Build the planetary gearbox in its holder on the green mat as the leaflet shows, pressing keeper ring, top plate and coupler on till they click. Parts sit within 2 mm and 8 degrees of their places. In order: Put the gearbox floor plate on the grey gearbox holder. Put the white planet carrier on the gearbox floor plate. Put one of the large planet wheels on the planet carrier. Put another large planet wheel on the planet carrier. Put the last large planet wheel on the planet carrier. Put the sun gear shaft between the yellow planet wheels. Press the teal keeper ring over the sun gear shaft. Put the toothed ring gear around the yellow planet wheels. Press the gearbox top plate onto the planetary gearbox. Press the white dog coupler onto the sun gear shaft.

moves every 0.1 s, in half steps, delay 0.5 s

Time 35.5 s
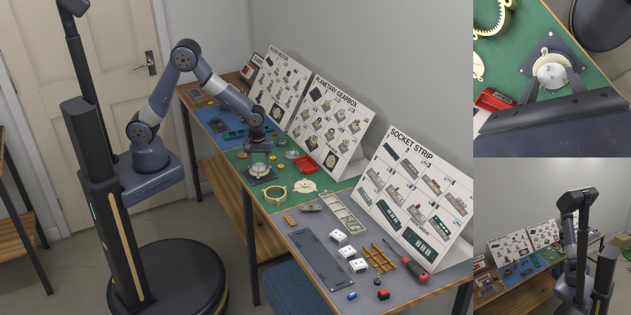C534 R497770620500600500401500514056e440649628

R499502498500500500510
R500500500
hold
hold
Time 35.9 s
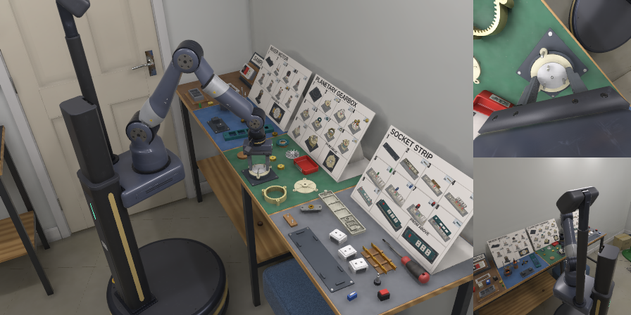C534 R497772620500600500401500514056e442650628

hold
R498488501
R501474502
R515456506500504500500
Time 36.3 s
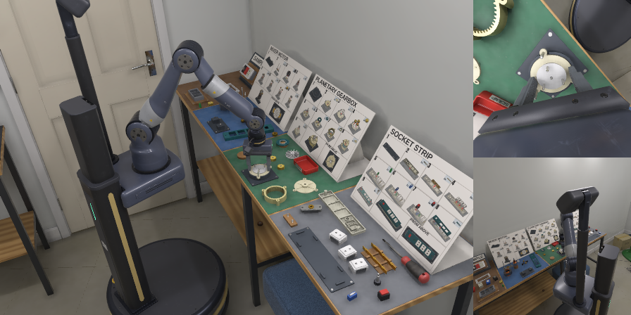C534 R497772620500600500401500514066e442650628

R532446512500508500480
R556452524500512500500
R573470533500516500500
R576496534500516500500
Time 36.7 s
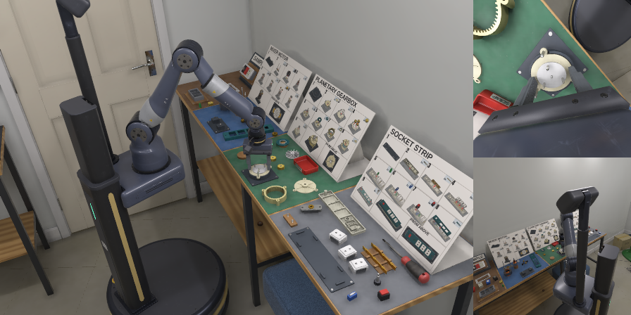C534 R497771620500600500401500514066e441650628

R566516530500514500500
R547540520502510499500
R526556511502506499500
R511550503
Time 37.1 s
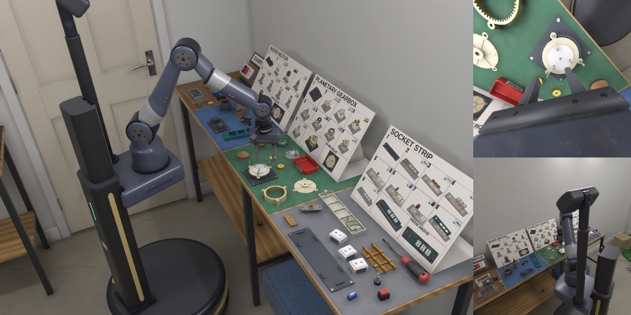C534 R506761624500600500402500521048e440649630

R501534502499502498500
R498514501
R497504499
hold
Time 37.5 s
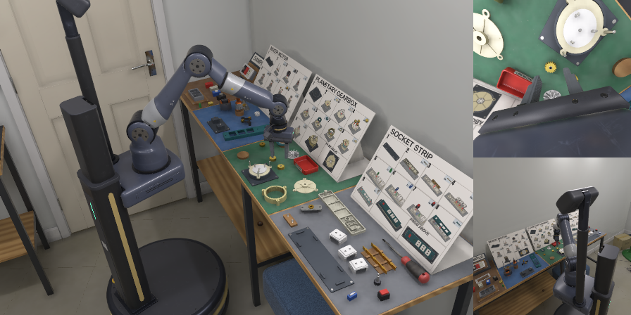C534 R519766629499600500405499530046e450657633

hold
hold
hold
hold
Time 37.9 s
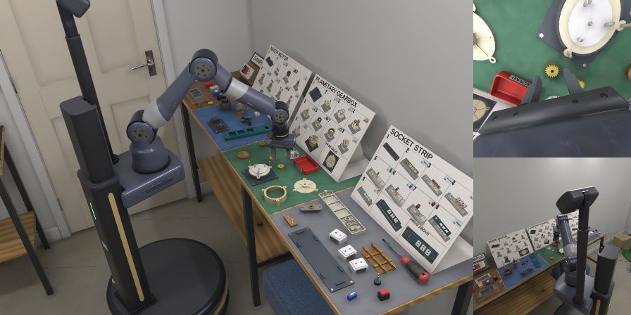C534 R520773630500600500405500531046e454661633

R496506497500492500500
R495512496500484500500
R495520496500486500500
R496522497500492500500
R497516499
R500508500
hold
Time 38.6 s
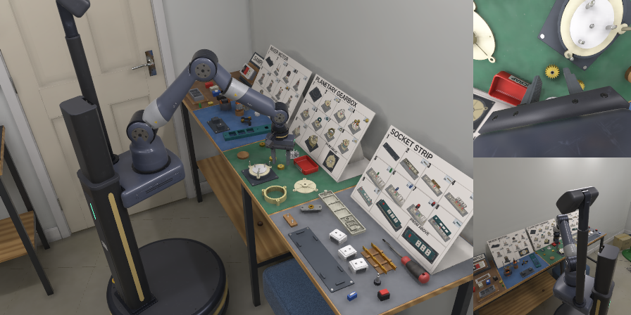C534 R520774629500600500404500527046e454661633

hold
R497498499500500500460
R497498499500500500460
R497500499500500500460
